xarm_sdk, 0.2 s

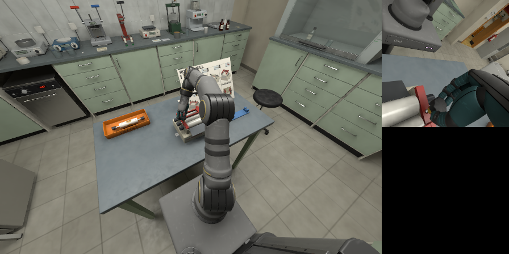R 448 -82 153, 2 1 -100, -53 85 0, 20, tips 13 22 104, 17 55 105, 3 53 105. Base. Head -29 50. Camera 7 121 642, 56 -32 -76, -49 -87 0
arm.set_servo_cartesian([448.4, -81.9, 153.2, 180.0, 1.3, -147.8])
arm.set_gripper_position(212)
arm.move_thumb(12.9, 21.7, 103.9)
arm.move_index(17.2, 55.4, 105.3)
arm.move_middle(3.4, 53.4, 104.6)
base.move(0.0, 0.0, 0.0)
head.move(-29.3, 49.8)

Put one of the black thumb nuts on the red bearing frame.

arm.set_servo_cartesian([449.0, -81.5, 146.9, 180.0, 1.4, -147.8])
arm.set_gripper_position(58)
arm.move_thumb(13.8, 34.7, 100.2)
arm.move_index(17.2, 46.3, 102.8)
arm.move_middle(3.7, 49.9, 103.5)
head.move(-29.2, 49.7)
